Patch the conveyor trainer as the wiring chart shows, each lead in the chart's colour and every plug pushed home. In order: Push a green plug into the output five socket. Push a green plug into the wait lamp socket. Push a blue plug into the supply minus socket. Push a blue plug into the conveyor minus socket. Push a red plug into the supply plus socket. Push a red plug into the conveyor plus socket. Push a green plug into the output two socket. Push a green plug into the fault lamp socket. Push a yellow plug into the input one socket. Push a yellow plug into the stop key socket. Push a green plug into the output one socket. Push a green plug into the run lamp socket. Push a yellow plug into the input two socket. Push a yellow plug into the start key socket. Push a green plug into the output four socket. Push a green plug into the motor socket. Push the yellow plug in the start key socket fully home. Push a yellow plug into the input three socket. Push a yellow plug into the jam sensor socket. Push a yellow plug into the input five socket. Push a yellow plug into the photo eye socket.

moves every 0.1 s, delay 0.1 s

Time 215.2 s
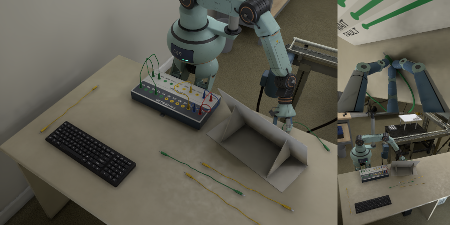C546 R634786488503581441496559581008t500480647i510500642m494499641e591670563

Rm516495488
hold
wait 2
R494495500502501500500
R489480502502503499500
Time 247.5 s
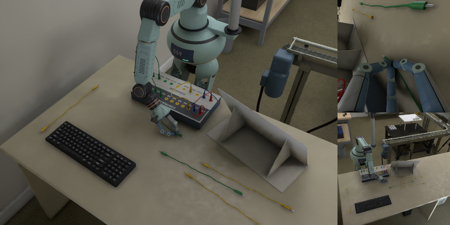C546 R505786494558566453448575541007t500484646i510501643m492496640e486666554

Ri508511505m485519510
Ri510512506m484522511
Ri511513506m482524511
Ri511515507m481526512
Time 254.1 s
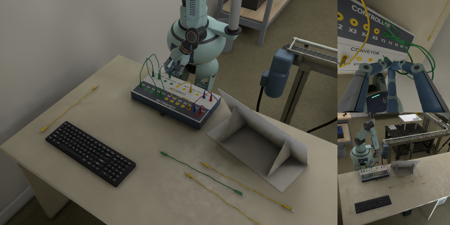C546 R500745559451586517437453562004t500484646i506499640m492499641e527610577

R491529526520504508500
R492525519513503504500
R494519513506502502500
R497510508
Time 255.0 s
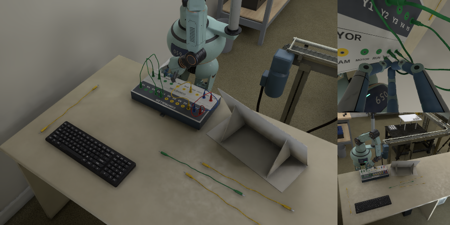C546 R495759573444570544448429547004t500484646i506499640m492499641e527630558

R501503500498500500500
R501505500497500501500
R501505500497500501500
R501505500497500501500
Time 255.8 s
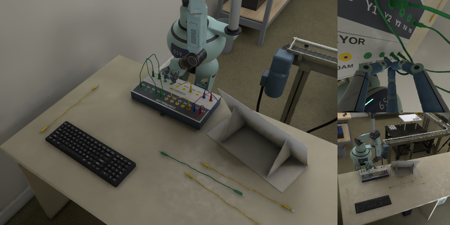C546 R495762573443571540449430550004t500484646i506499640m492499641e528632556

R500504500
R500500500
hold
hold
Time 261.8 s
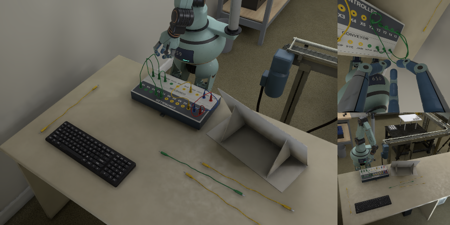C546 R490722561464590525433457560016t500484646i514508646m486508647e522599598

R492494494
hold
hold
hold
B500498500
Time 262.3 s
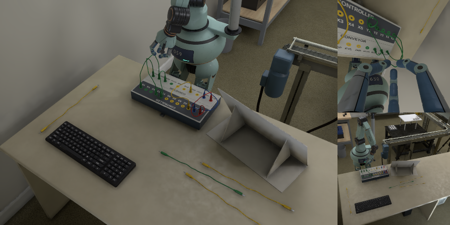C546 R487720559464590525433456560016t500484646i514508646m486508647e521599598

B500493500
B500486500
B500479500
B500474500
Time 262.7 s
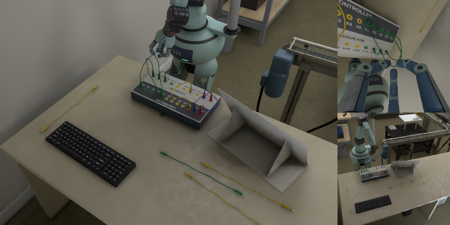C546 R484720561463590525433456560016t500484646i514508646m486508647e516599601

B500469500
B500468500
B500467500
B500468500
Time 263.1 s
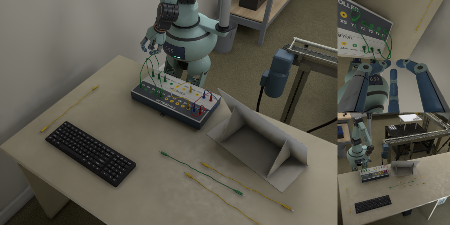C546 R474720568463590525433456560016t500484646i514508646m486508647e508599607

R501500499 B500471500
B500476500
B500482500
B500489500
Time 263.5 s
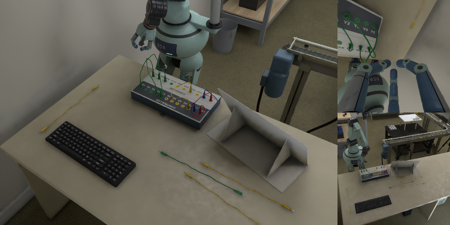C546 R463720576464590525433456560016t500484646i514508646m486508647e496599615

hold
hold
hold
hold
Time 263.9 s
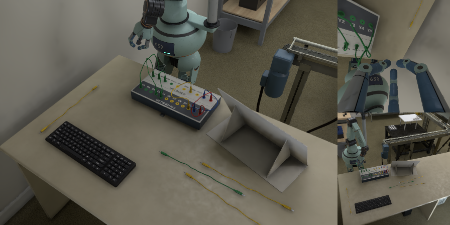C546 R462720576463590525433456560016t500484646i514508646m486508647e495599616

hold
R495491499497504502500
R490483498493509503500
R485481497491516505500
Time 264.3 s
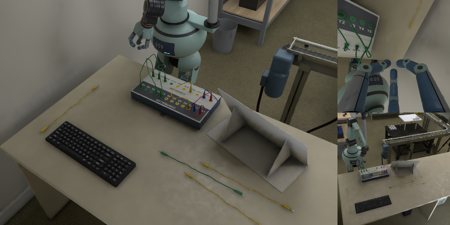C546 R460718576463590523437457564016t500484646i514508646m486508647e495597619

R481485496492523506500
R478496495494526507500
R477506494497526507500
R478511494498527506500
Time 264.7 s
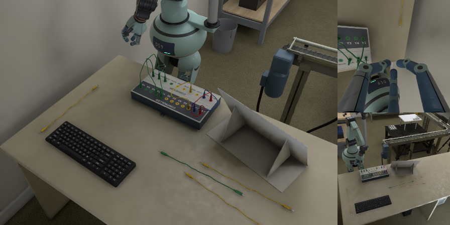C546 R453713575463590525462461584016t500484646i514508646m486508647e494598619

R480513495498527507500
R481514496498526508500
R482514496499526508500
R483514496499526509500
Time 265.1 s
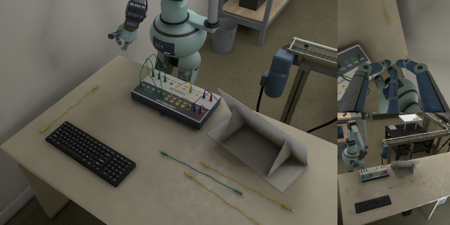C546 R443719573468587538507462592016t500484646i514508646m486508647e485606605

R483514496498526510500
R485514497498525510500
R485514497499525510500
R485514497499525511500
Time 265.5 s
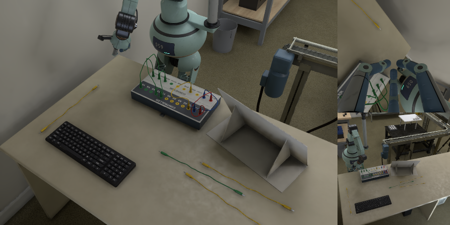C546 R437724572472584547542467584016t500484646i514508646m486508647e480612598

R485514497499525512500
R485513497499525512500
R485513497499525512500
R485513498499525513500
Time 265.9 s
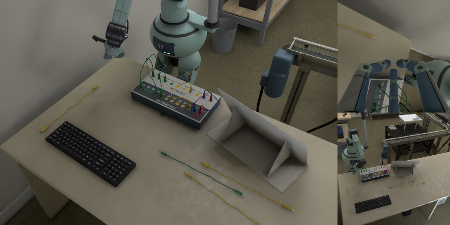C546 R430730570478581555575478562016t500484646i514508646m486508647e473620591

R486514498499524514500
R487513498500523514500
R486513498500524514500
R485513497500524514500
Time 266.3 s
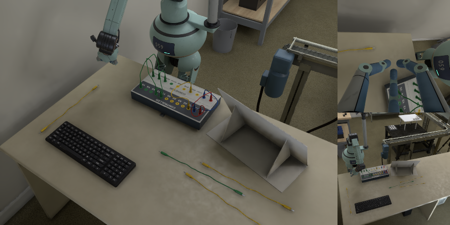C546 R424735570484578561595496530016t500484646i514508646m486508647e467629586

R486513497500523514500
R486514498500523515500
R486514498500523515500
R486513498500523515500
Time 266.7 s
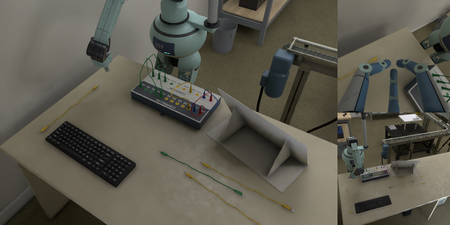C546 R417742568491575566597520490016t500484646i514508646m486508647e459642582

R486513498501522516500
R486514498501522516500
R485514498501522516500
R485515498501523516500
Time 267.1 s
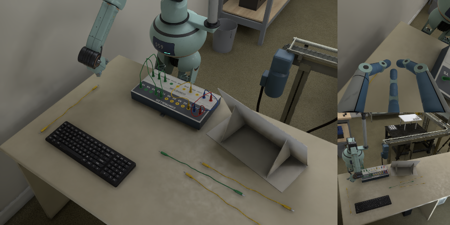C546 R412747568497573569584540462016t500484646i514508646m486508647e455650580

R485515497500522516500
R484515497500521516500
R485516497501522516500
R484519497501522517500
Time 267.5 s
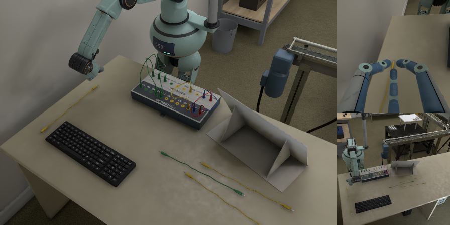C546 R406753566503572569555557439016t500484646i514508646m486508647e450661580

R483520498501522517500
R483522498500522517500
R484524497500521517500
R488525498500517514500
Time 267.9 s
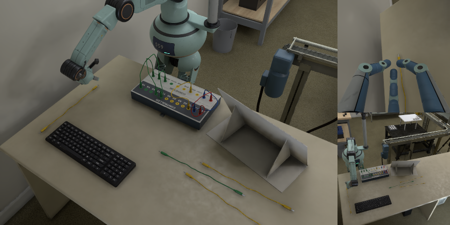C546 R399762565508573568515567427016t500484646i514508646m486508647e445677580

R493526499500512510500
R496523499500507506500
R499518500
R500511500
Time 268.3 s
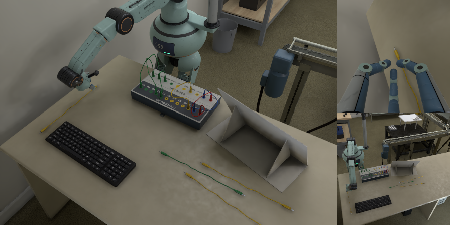C546 R395772564510574567490567427016t500484646i514508646m486508647e443694582

hold
hold
hold
R500503503
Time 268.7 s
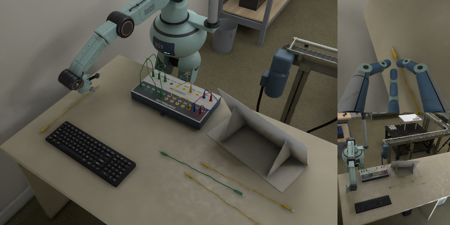C546 R395775564510574567489567427016t500484646i514508646m486508647e443697582

R500507507499500500500
R500511511
R500513514
R501512513500501501500
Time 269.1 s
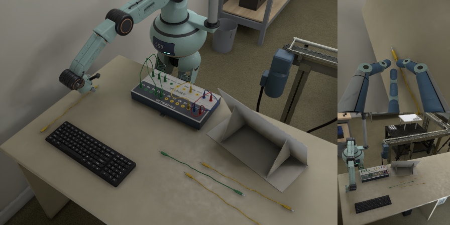C546 R395778567510574566490567426016t500484646i514508646m486508647e442694582

R502510511
R501509506
R500509502
R500511500
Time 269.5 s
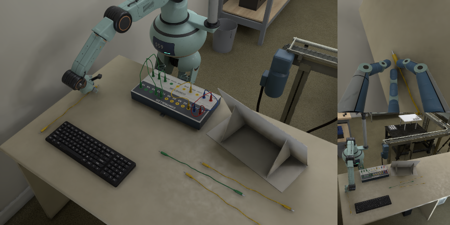C546 R395783572510575566488567426016t500484646i514508646m486508647e441692583

R500511500
R500511500
R501512501i501505502m499505502
R501511502i502506502m498506502
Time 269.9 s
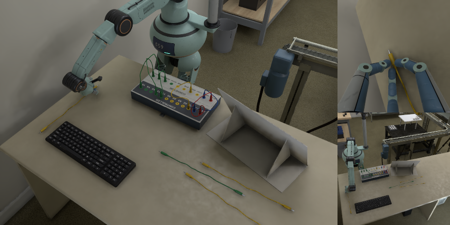C546 R395786571509575566488566426013t500484646i513501644m487501644e442697583

Ri502510504m497508503
Ri502513504m497511504
R501508504i502514505m497513505
Ri503516505m496514505
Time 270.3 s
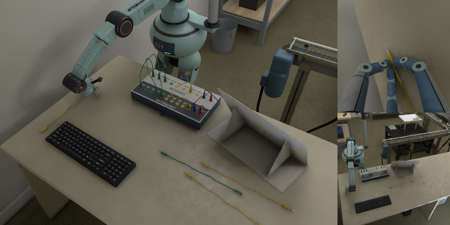C546 R395786571509575566488566426013t500484646i513499643m486499644e442697584

Ri503517506m496515505
Ri486500496m514500496
Ri480496488m520496488
hold
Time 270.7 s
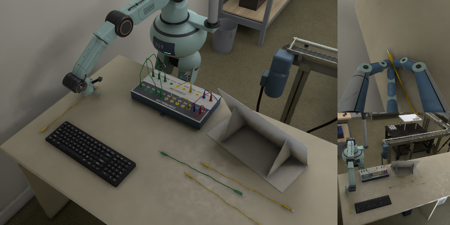C546 R395786571509575566488566426012t500484646i512500644m487500644e442697584

Rm517498490
hold
Rt500503499m514500492
hold
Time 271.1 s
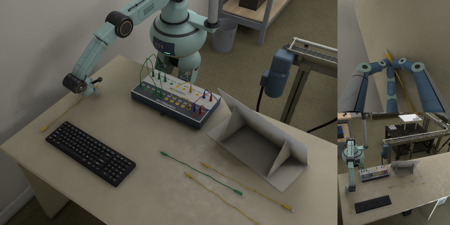C546 R395787571510575566488567426009t500481647i510498641m493496640e442698584

hold
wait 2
R505494501
R510480498499499500500
R514462494497496501500m514499491
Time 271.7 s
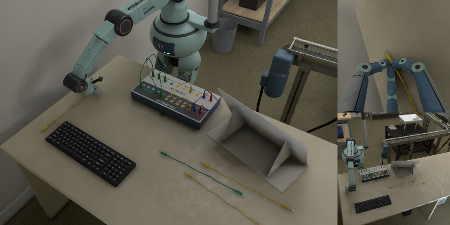C546 R396785571510574566489567426007t500482647i509499642m494497640e442695583

R518451493495494501500i483496490
R520447493492493503500i483496489m514498490
R522447493488493504500
R527447492485492505500m515497490
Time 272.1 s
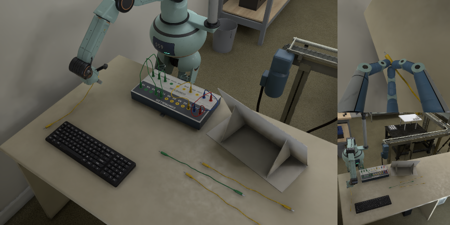C546 R404765568501581559494559419006t500483647i508499641m493497640e446664581

R533451490483491506500
R540460487480490505500
R547469486479488504500
R552479484478488503500
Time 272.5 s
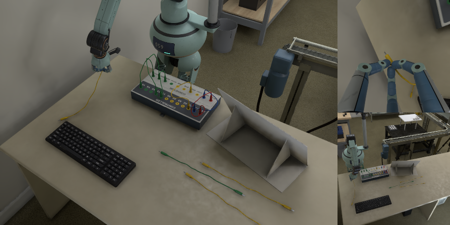C546 R419746563486593533503534406006t500483647i508499641m493497640e461630590

R553490484478488502500
R554497483478488500500
R555499482477489498500
R554501482477490497500
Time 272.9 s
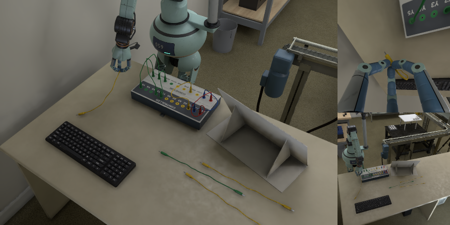C546 R443742554480598498520502402006t500483647i508499641m493497640e477612600

R554502482477490496500
R554502481478490494500
R555503481479491493500
R556506482480492492500
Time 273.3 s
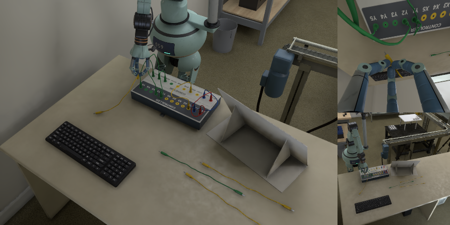C546 R466741545489592463533469411006t500483647i508499641m493497640e485606604

R557508481482491492500
R554510481484491491500
R553515481486491490500
R550522482489492490500
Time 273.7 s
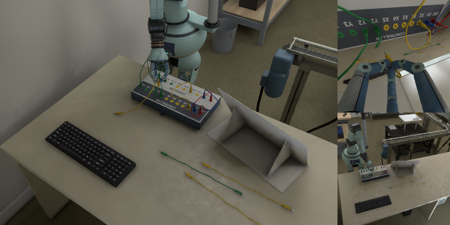C546 R490744536505580441538444427006t500483647i508499641m493497640e490610597

R547527482491492491500
R540528485494493493500
R532527489496494495500
R522521493498496497500
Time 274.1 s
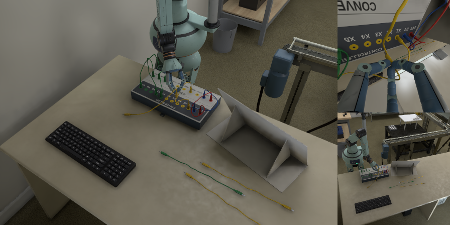C546 R510754529520572433538432438006t500483647i508499641m493497640e494622582

R515515495
R507507497
R502503499
hold
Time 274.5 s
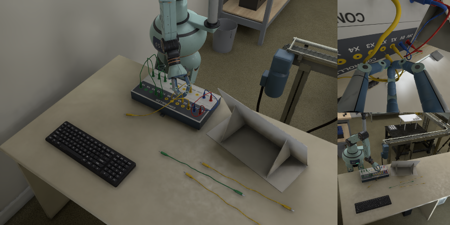C546 R515759527523571433539430440006t500483647i508499641m493497640e498629576

hold
hold
R500501500
R501502500
R501503499501500501500
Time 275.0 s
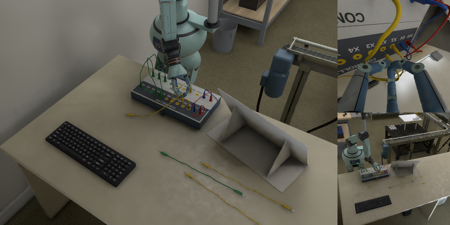C546 R515759527523571433539430440006t500483647i508499641m493497640e498629576

R502504498502500502500
R502505498
R501505500
R500504500
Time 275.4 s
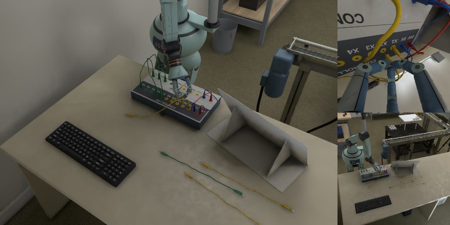C546 R516761526522572434540432438006t500483647i508499641m493497640e499630575

R500503500
R500503500
R500503501
R500504501
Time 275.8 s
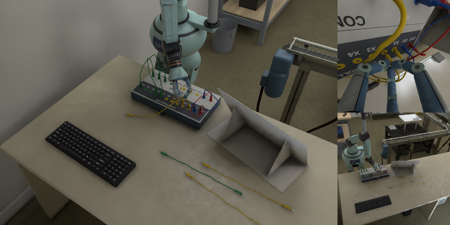C546 R516763527522572434540432438006t500483647i508499641m493497640e499632574

R500504501
R500504501
R499505501
R499506501
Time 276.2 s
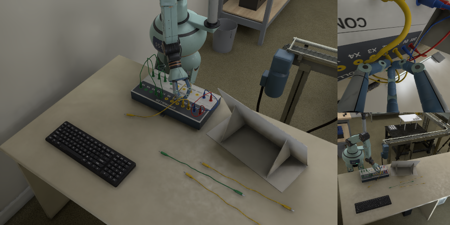C546 R516763527522572434540432439006t500483647i508499641m493498641e499632573

R501498499
hold
hold
Ri483497489
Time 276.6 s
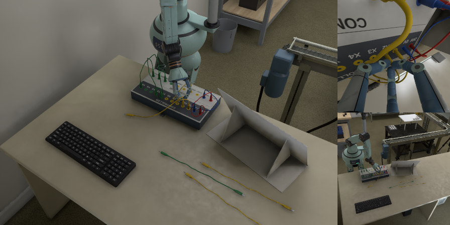C546 R516764527522572435540432438006t500483647i508499641m493497640e499632574

hold
Ri482497488
R500501501
R499503501
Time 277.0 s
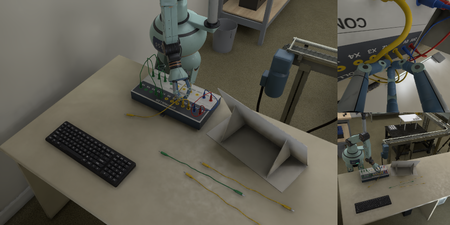C546 R516764527522572434540432439006t500483646i508499641m493497641e499632573

R499505501
R500506501
R500506501
R500507501
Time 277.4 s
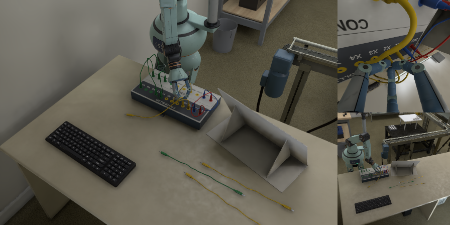C546 R516765527522572434540432439005t500484646i507500641m492498641e499633573

R500508501
R500510500i485494489m518495488
R500510500
Ri485493489m518495489
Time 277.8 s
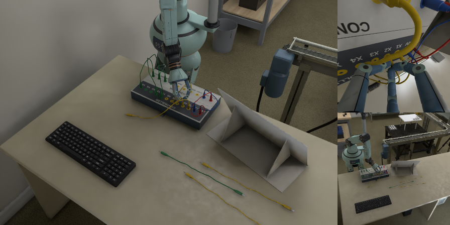C546 R516766527522571434540431439005t500484646i505503640m490500642e499635572

hold
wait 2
R501509501
R501510501
R501511501
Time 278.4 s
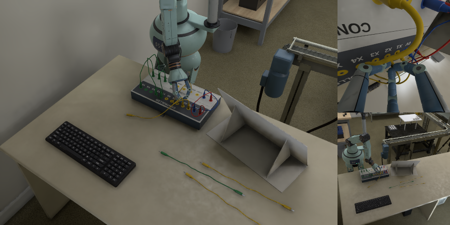C546 R516766528522571433540431439006t500484646i505504640m490501642e499636571

R501510500
hold
hold
R500505500t500502499i508503505m498506503
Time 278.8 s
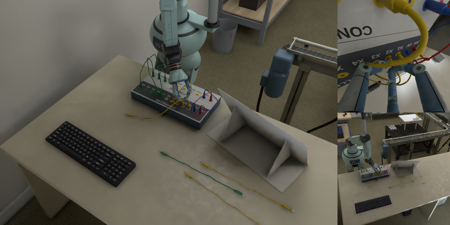C546 R516767528522571433540431439006t500484646i505504640m490501642e499636571

R500502500t500506498i503500503m503503501
R501501500t500510496i498497500m508500498
R501499499t500504499i499499501m503501500
R500498500t500494502i507504504m494506504
